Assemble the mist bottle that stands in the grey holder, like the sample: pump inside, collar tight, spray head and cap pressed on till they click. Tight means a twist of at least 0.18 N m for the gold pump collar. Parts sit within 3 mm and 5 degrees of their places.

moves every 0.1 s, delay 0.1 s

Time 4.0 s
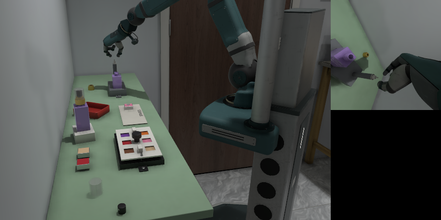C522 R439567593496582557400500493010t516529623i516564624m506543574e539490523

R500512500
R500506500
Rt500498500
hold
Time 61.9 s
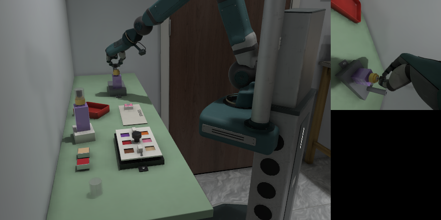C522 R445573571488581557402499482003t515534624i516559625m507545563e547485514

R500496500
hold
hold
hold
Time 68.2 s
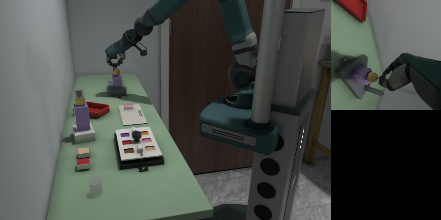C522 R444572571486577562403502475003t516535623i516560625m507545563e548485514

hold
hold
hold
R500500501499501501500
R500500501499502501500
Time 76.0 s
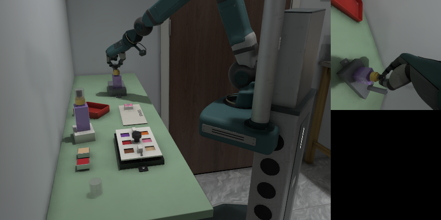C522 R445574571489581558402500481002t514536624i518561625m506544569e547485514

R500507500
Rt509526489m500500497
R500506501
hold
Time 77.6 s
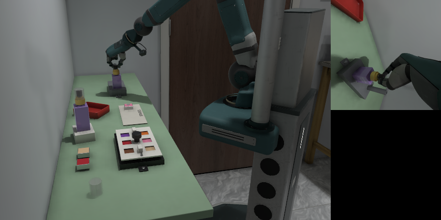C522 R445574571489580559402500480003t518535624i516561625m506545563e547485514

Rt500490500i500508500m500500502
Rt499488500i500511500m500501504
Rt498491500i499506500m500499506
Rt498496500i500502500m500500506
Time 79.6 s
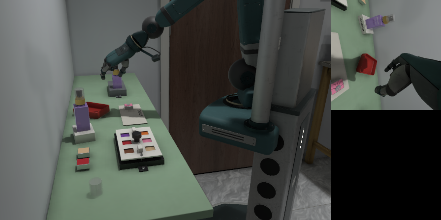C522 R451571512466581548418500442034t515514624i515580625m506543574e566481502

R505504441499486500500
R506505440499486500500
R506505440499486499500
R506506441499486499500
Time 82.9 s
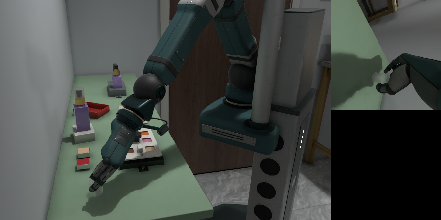C522 R462599388443582505491500400023t516521624i516574625m506543574e537497465

R501502500
hold
hold
R500502500t500505500i500496500
R499504500
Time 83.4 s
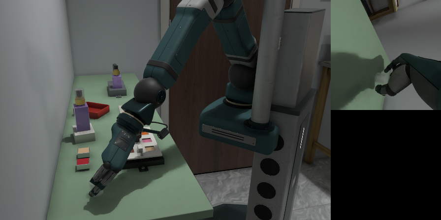C522 R462600388443582505492500400029t515517624i515577625m506544575e536498464

Ri500496500
Rt500504500i500496500
Ri500496500
R500499500t500503500
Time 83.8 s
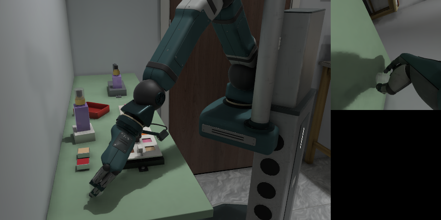C522 R462602388443582505491500400022t515522624i515572625m506543575e536499464

R500495501t500503500i500496500
R500489503t500503500
R499479512500502500500t499503500i499496500
R498471524500503500500t499503500i499496500
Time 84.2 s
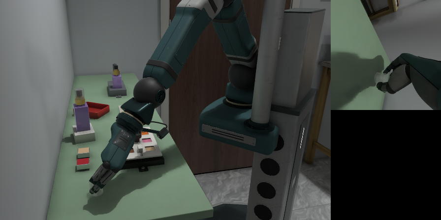C522 R462599388443582505491500400016t516525624i516568625m506543575e537498465

R497468537500505500500t500501500i500499500
R496470546500507500500t501507498i501493498m500500498
R495474551500508500500t501513497i502488497m500500497
R494478555501509500500t501515496i502486496m500500497
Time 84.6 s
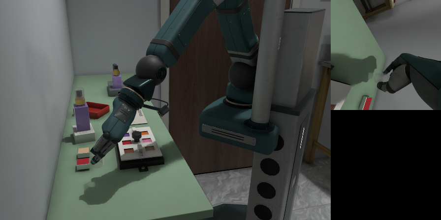C522 R461587402443582508485499401015t515526624i515567625m506544574e543490476

R493481557501510500500t501515496i502485496m500500497
R493483557501510500500m500500497
R493485558500511500500m500500497
R493486558500511500500m500500497
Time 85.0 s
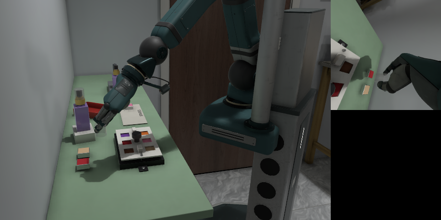C522 R459579424445582515472499404012t516528624i515566625m506544570e552484488

R492487559501512499500
R492487560501512499500m500500497
R492488561501513500500
R493489560501513500500m500500497
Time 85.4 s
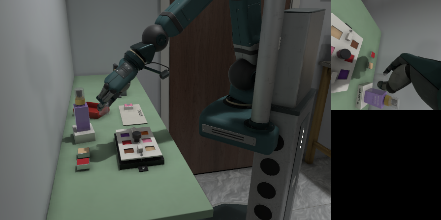C522 R457573450449582525455499411012t516528624i515566625m507544567e562482498

R493490561501513500500
R492491561501514500500m500501498
R492492561500514500500
R493492562500515500500
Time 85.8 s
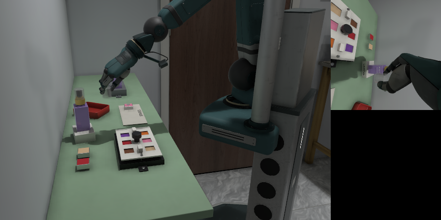C522 R455569471453582533441500419012t516528624i515566625m507544564e567481501

R493492563501515500500
R493493562501514500500
R493494562501514500500
R493494562501515500500
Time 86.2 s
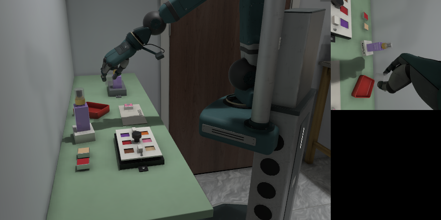C522 R452566497462582543425500434013t516528624i515566625m507545564e570481502

R493494563501515500500
R493495563501514500500
R493495563501514500500
R494497563501514500500
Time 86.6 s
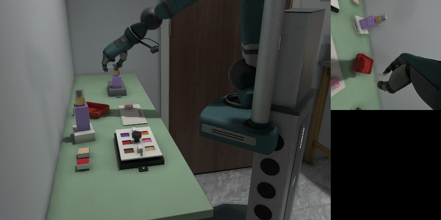C522 R449564521472582549413500450013t516528624i515566625m507545564e566481503

R494497563501513500500
R494498563501513500500
R494499563501512500500
R494501563501512500500
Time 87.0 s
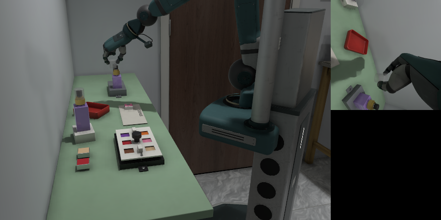C522 R447563546481582554406500467013t516528624i515566625m507545564e559482506

R495503559501511501500
R496506552501509501500
R498508538501506500500
R499508524500504500500
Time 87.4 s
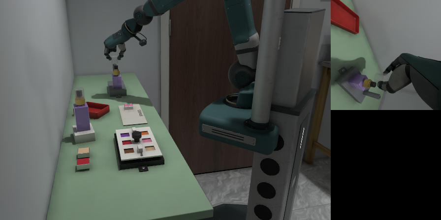C522 R445564565488582556402500479013t516528624i515566625m507545564e552484511

R500505512
R500502505
R500501502501500500500
hold
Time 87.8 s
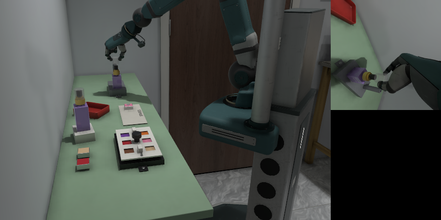C522 R445566571490582556401500483013t516528624i515566625m507545564e549485513

hold
hold
R501501499501500501500
R502503499502499503500
R502504498504498504500
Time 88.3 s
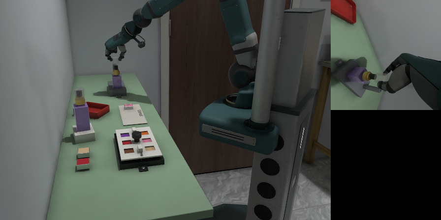C522 R445566571490582557402500483013t516528624i515566625m507545564e549485513

R503506498505498504500
R503508498505498505500
R503510498505498505500
R502510498
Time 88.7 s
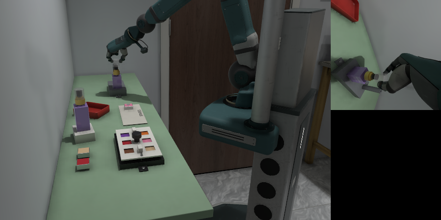C522 R446569571483577561402495480013t516528624i515566625m507545564e551484512

R501509499502499502500
R500506500502500502500
R500503500502499502500t500514496i503485495m500500499
R500501501
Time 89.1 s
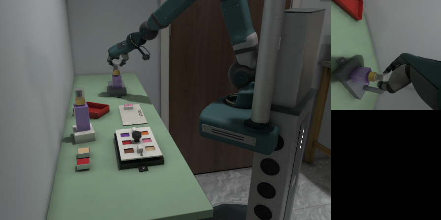C522 R446572571479574564403492478013t516528624i515566625m507545564e550484513

R499501501500500500500
R498501502497501497500
R498501502494502494500
R498502502492503492500
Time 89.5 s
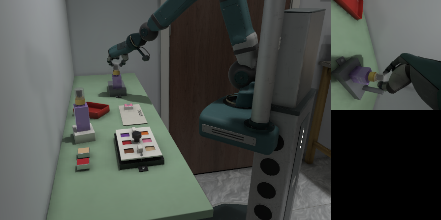C522 R445572571480574564403492478013t515528624i516565625m507545563e549485513

R498503502492503492500
R498503501494502495500
hold
R500502501
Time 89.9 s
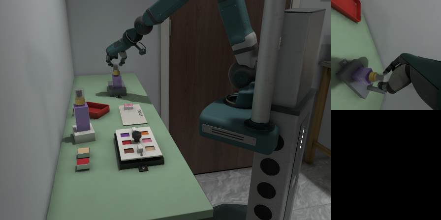C522 R445573571489582557402499482013t514527624i516565625m507545563e547485514

R501500501500500500500t503515496i501486496
hold
hold
hold
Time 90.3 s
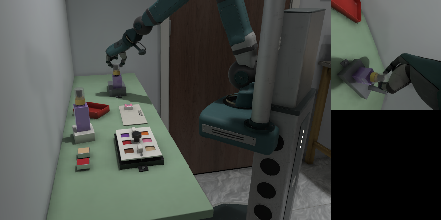C522 R445574571490582557402500483013t515527624i515565625m507545563e547485514

R500501500t502518496i503483495
R500502500t502525492i504475491
R500503500t502526491i504474490
R500504500t503527490i505473489
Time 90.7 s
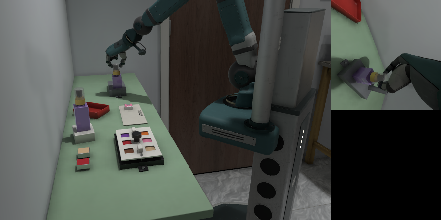C522 R445574571490582557402500483012t515528624i515566625m507545563e547485514

R500505500i505473489
R500507500
R501509500
Rt512525491i489477490
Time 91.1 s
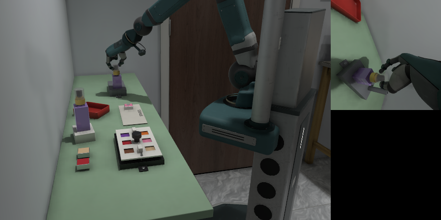C522 R445574571489582557402499483007t509531623i531560624m507545563e546486515

R501508501t515525491i489477489
R501506501t517525491i492475489
R500501502t516527490i500476490
R500497502i503478491
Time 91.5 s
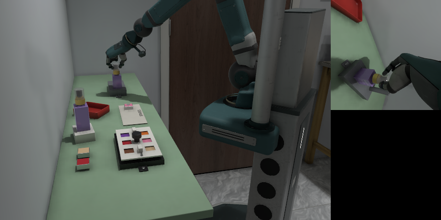C522 R445575571489582556402499483010t513529624i517562624m507545563e546486515

R500495502
R500494501t503527490i504478492
Rt499523492i503480493
Rt496515496i501487496m500501499
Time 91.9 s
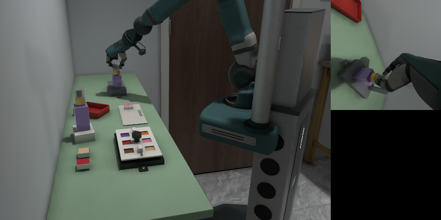C522 R445573571490582556402500483009t524530624i516563624m507545563e547485514

R500499500t495509497i501490497
hold
Rt496510497
Rm500500501
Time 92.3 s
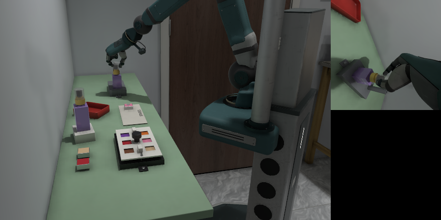C522 R445573571490582556402500483011t521529624i515564625m507546562e547485514

hold
R500500500501498498500t499509498i501492498
R500501499503496497500t499508498i501493498
R500501498504495496500t499507498
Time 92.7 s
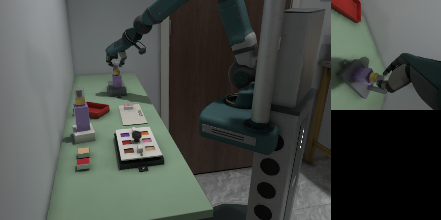C522 R445573571490581557402502481011t519529624i515564625m507546563e547485514

R501502498504494495500i501494498
R500503498504495495500t499506499
R500503498503495496500
R500503499502497497500i501494499
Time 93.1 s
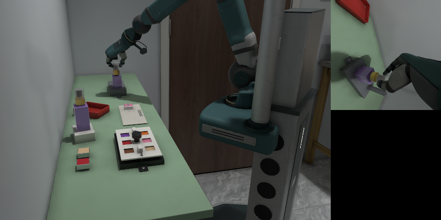C522 R445573571490579561404508474012t518529624i515565625m507546563e546486514

R500503499501498498500
R500503500
R500503500t500508498i501492498
Rt500510497i501490497
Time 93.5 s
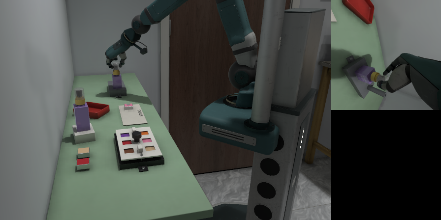C522 R445574570491578562405511471012t517528624i515565625m507546563e546486514

Rt501511497i502489497
Rt501513496i502488496
Rt500514496i502486496
hold
hold
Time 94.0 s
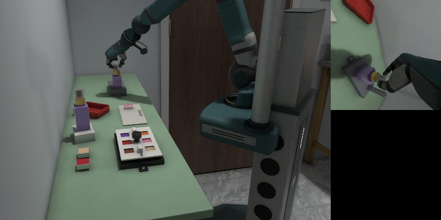C522 R445574570491578562405511471011t516529624i515564625m507546563e546486514

R500501500
R500499500499501500500
R499499501496504500500
R499499501494506500500t501511497i502489497
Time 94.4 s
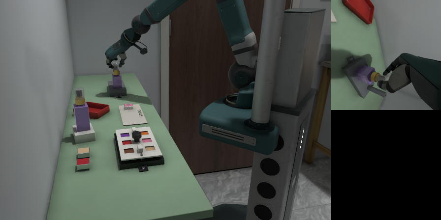C522 R445574570491578562405511472011t516529624i515564625m507546563e546486514

R499499500493506499500t500506499i501494499
R499499500493506499500t500505499i501495499
R499499500495505499500m500499500
R499500500497503500500m500499501
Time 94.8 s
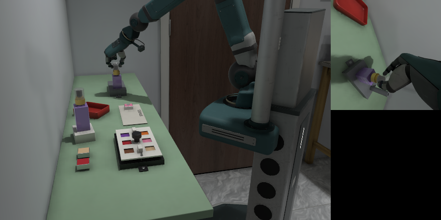C522 R445574570497584554403510479012t515529624i515564625m507546563e545486515

R500502499502498500500
R501504498506494501500
R502505498508492501500
R502505498509492501500
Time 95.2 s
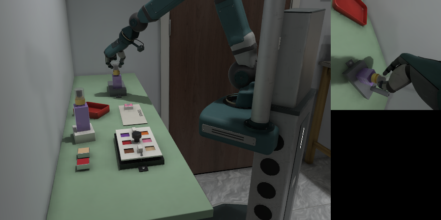C522 R445574570495583556403510477011t515529624i515565625m507545563e545486515

hold
R501501500502498500500
Rt501505499
hold
